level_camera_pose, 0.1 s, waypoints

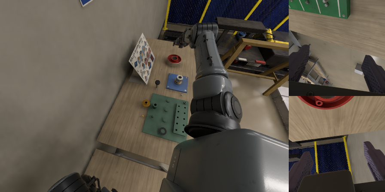R 339 567 899, 11 71 70, -99 0 15, 94. L -114 532 -222, 33 76 -56, 52 35 78, 94. Base. Head -66 60. Camera 1639, 0 87 50, 100 0 0
R585642475511571570401500515094 L472633194533576444552535578094 B500500500 E500500

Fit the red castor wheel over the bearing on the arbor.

R585649475 L472640194534576445552534579094
